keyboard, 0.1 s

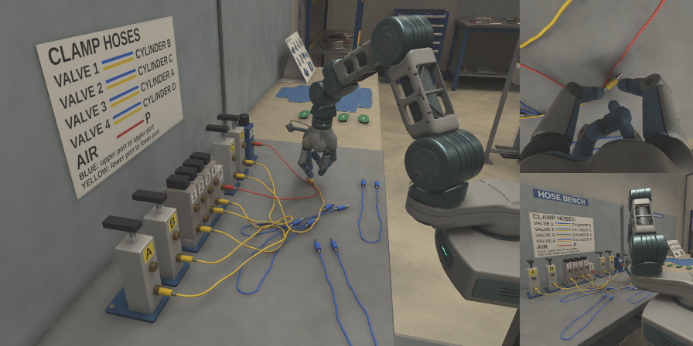R 173 553 1061, -3 100 8, 93 0 37, 16, tips 0 -18 157, 39 0 158, 0 18 157, 23 0 99. Base. Camera 606, 0 46 89, 100 1 0

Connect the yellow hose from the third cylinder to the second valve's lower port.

-
